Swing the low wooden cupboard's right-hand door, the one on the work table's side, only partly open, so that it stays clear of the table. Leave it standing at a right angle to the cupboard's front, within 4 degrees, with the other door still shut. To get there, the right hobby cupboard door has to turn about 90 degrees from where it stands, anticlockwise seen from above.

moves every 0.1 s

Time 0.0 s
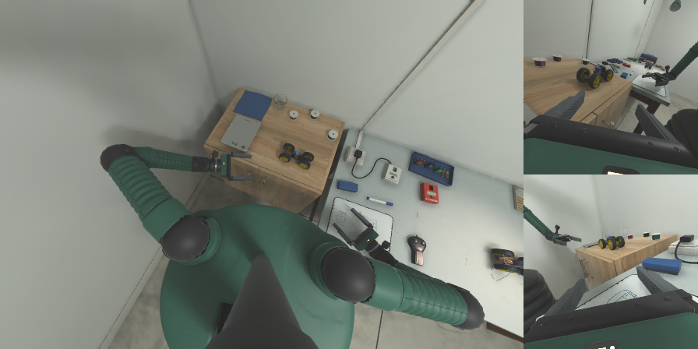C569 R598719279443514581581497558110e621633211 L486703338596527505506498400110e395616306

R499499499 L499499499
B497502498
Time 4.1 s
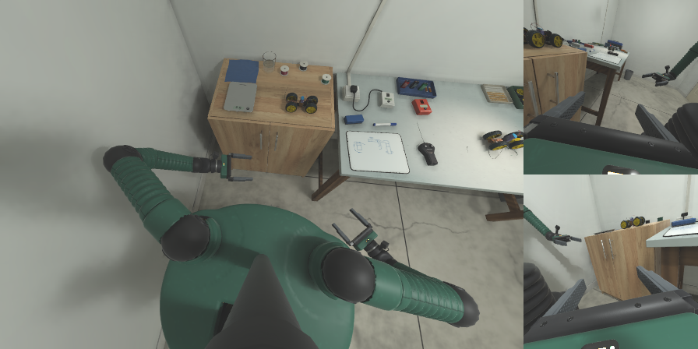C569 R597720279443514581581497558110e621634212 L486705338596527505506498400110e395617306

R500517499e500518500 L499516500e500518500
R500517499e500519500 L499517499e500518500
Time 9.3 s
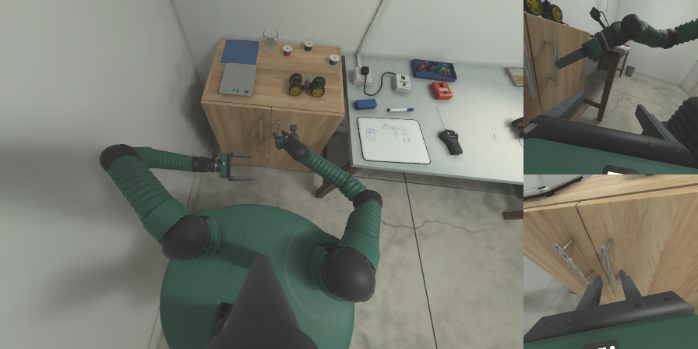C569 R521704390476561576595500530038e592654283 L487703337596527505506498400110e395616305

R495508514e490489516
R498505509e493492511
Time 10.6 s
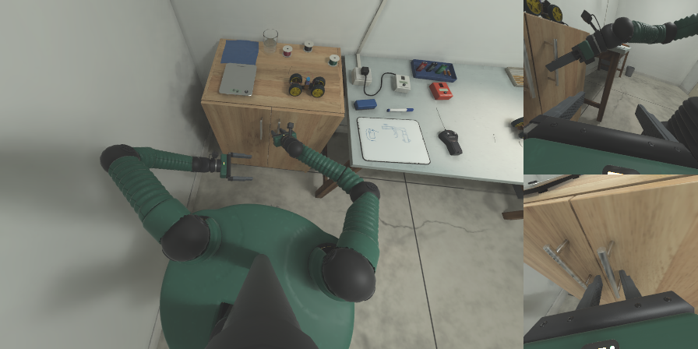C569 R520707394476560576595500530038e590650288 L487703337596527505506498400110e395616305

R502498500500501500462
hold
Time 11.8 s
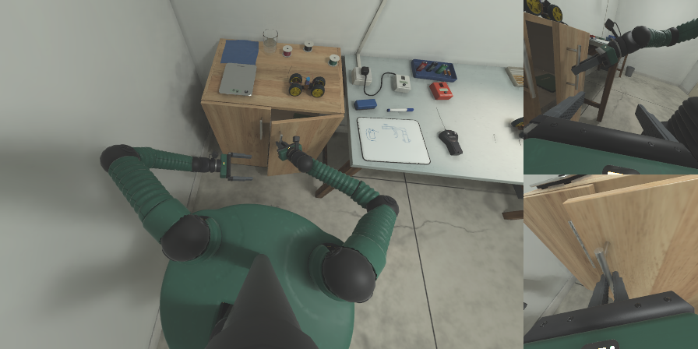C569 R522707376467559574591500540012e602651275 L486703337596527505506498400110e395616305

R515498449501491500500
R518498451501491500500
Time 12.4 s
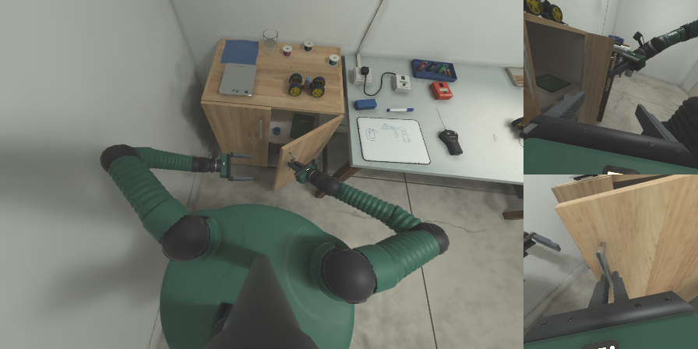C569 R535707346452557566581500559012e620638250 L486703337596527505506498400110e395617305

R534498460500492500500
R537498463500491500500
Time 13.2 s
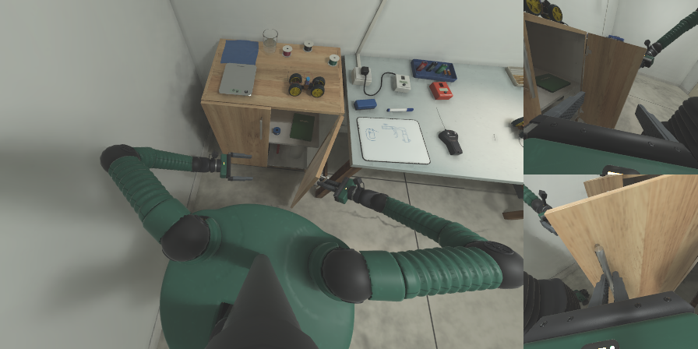C569 R572707319433555550560500580012e625608237 L486703337596527505506498400110e394617305

R548499484500492500500
R544499489500494500500
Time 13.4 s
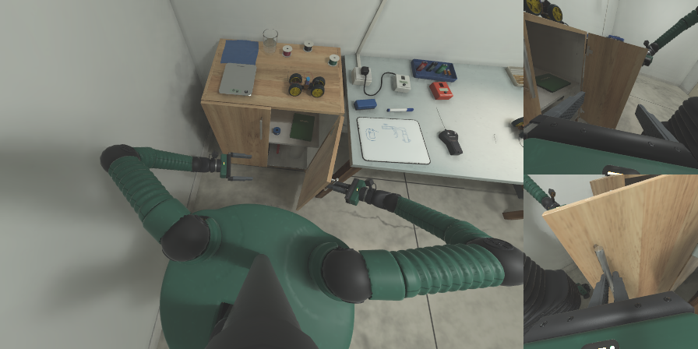C569 R582707316430554546555500584012e625606238 L486703337596527505506498400110e394616305

R538499492500495500500
R530499495500496499500
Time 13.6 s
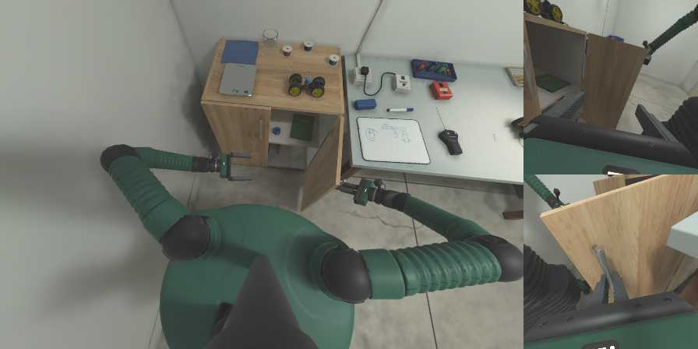C569 R590707315428554543551500586012e625607240 L486703337596527505506498400110e394616305

R523499496500497499500
R516499497500498499500
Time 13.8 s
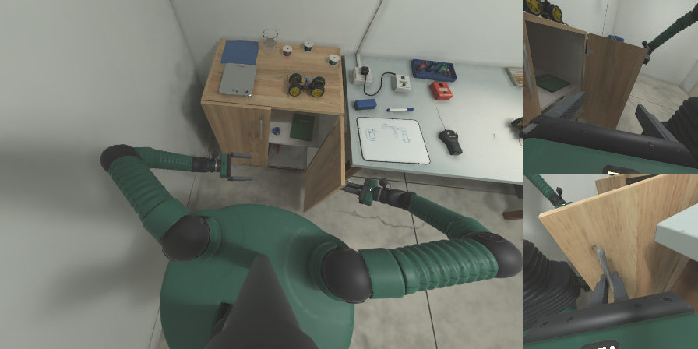C569 R594707315427554541549500587012e625608242 L486703337596527505506498400110e394616305

R511499498
R506499498
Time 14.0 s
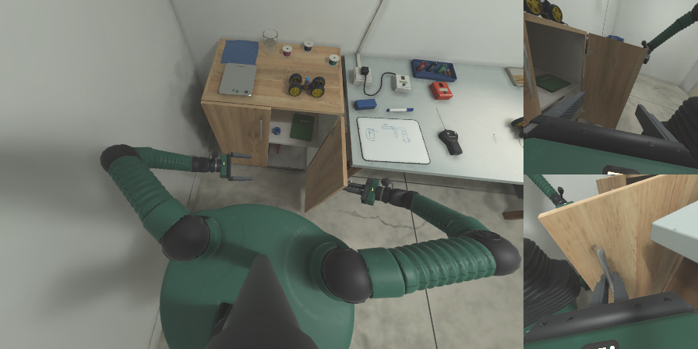C569 R596707315426554541548500588012e625608243 L486703337596527505506498400110e394617305

hold
R501499498500500500500
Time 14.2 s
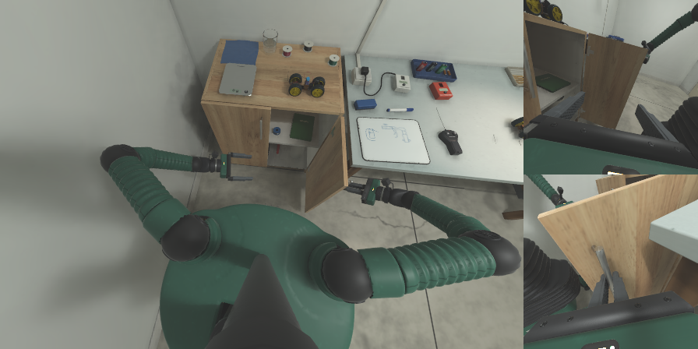C569 R596707315426554541548500588012e625608243 L486703337596527505506498400110e395617305

hold
hold
hold
R500499499
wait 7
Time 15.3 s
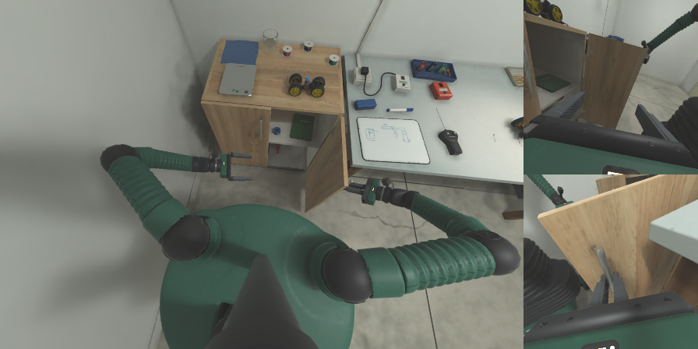C569 R596707315426554540548500588012e625608243 L486703337596527505506498400110e395617306

R500499499500500500522
hold
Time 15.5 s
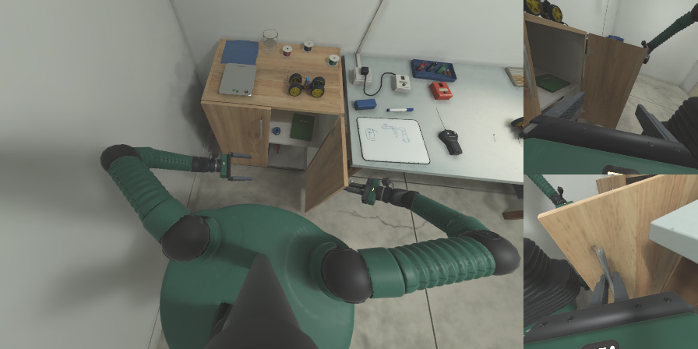C569 R596707315426554540548500588019e625608243 L486703337596527505506498400110e395617306

R499498500
hold
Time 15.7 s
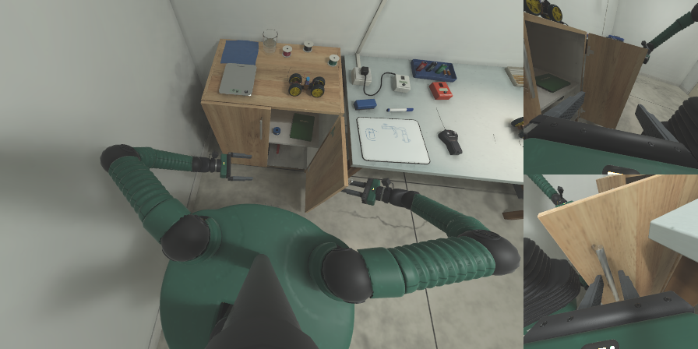C569 R596707315426554540548500588034e625608243 L486703337596527505506498400110e394617306

R501497499500500500506
R507493495
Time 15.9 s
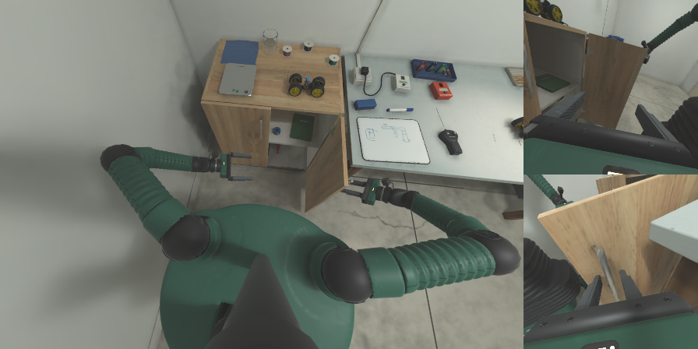C569 R596706315426554540548500588040e625608243 L486703337596527505506498400110e394617306

R514488489500500500525
R522480480
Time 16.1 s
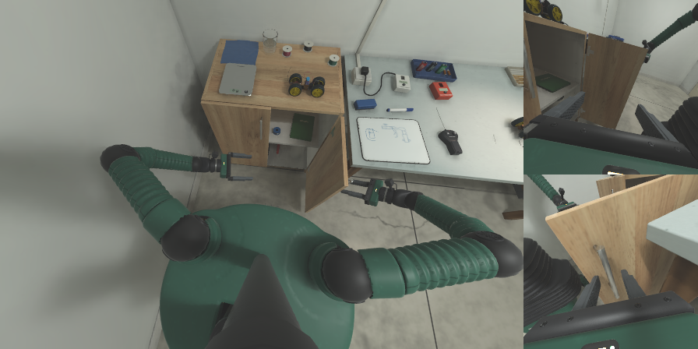C569 R599704313426554540548500588054e625607242 L486703337596527505506498400110e394617305

R527474473500500500536
R527472467
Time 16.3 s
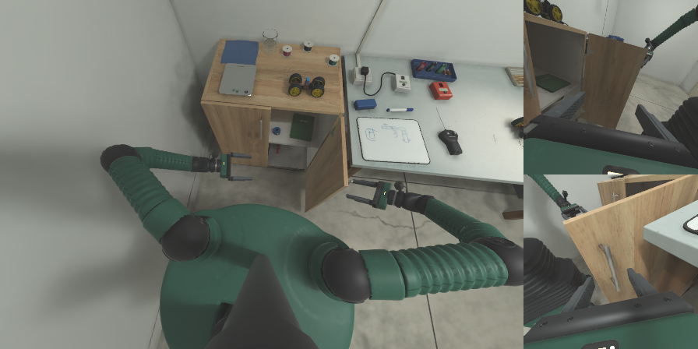C569 R605699307427555541548500588079e625603238 L486703337596527505506498400110e394617306

R523474466500500500531
R515480471
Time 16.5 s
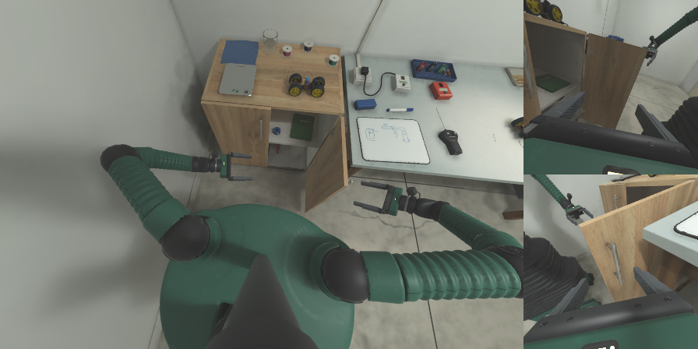C569 R610694300427555541549500587104e624598234 L486703337596527505506498400110e394617306

R508486480
R503493490
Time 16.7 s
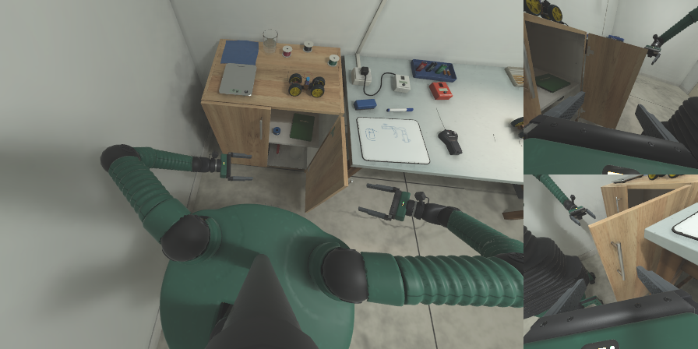C569 R612692297427555541549500587110e624596231 L486703338596527505506498400110e394617306

R501497497
hold
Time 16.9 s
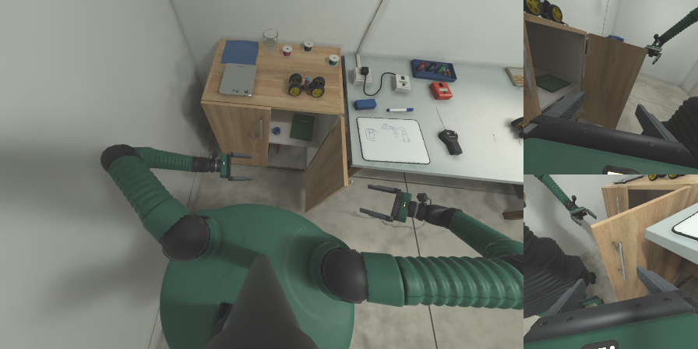C569 R612691295427555541549500587110e624596231 L486703338596527505506498400110e394617306

hold
hold
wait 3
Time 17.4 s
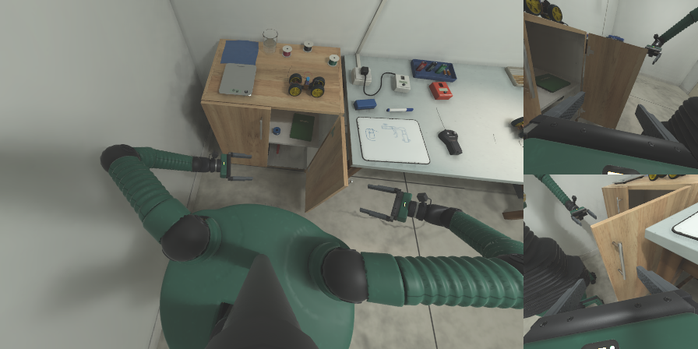C569 R612691295427555540548500588110e624596231 L486703338596527505506498400110e394617306

R498498499
hold
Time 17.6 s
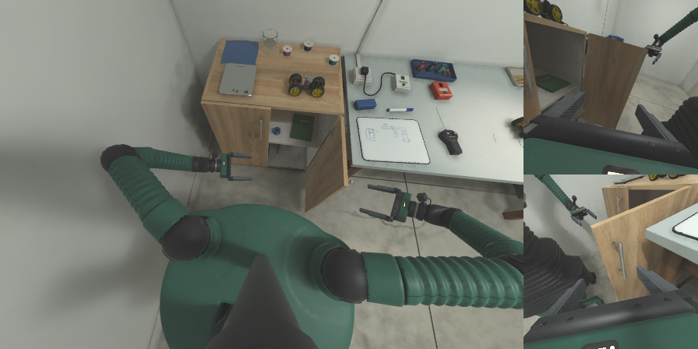C569 R612691295427555540548500587110e624596231 L486703338596527505506498400110e394617306

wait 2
R500499500
hold
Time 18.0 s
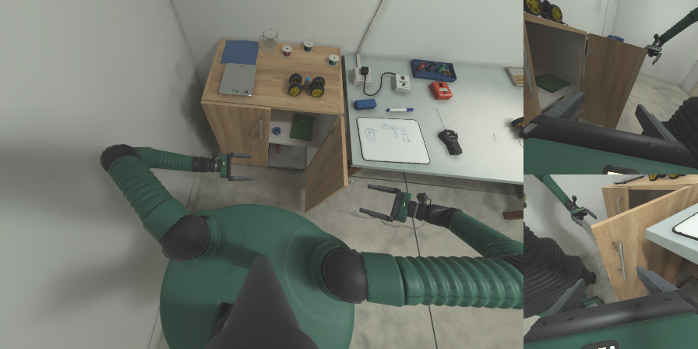C569 R612691295427555541548500587110e624596231 L486703338596527505506498400110e394617306

hold
hold
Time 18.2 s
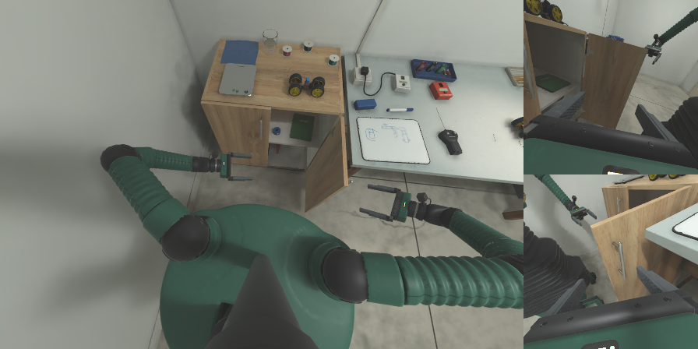C569 R612691295427555540548500588110e624596231 L486703338596527505506498400110e394617306

hold
hold
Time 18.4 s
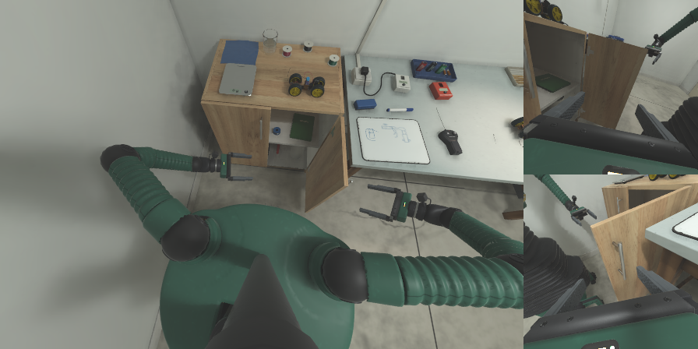C569 R612691295427555540548500588110e624596231 L486703338596527505506498400110e394617306

hold
hold
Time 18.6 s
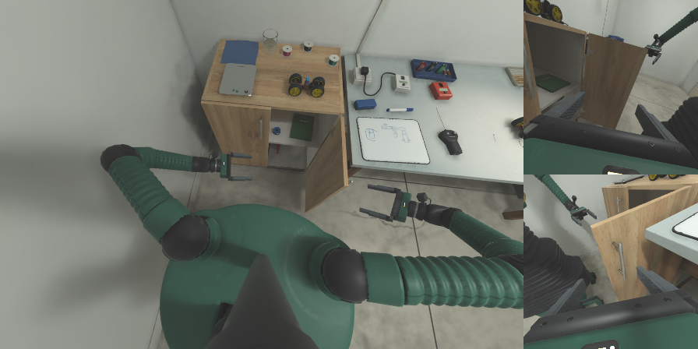C569 R612691295427555541548500588110e624596231 L486703338596527505506498400110e394617306

hold
hold
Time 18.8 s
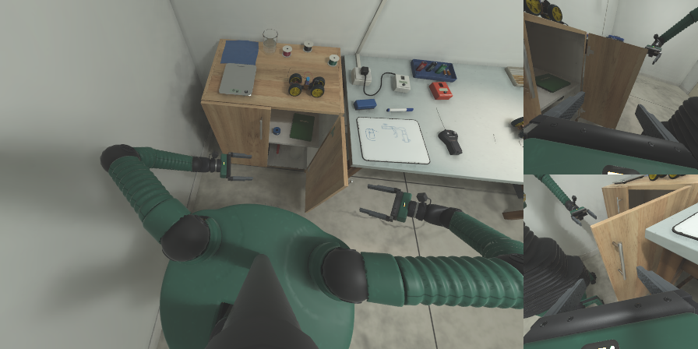C569 R612691295427555541548500588110e624596231 L486703338596527505506498400110e394617306

done
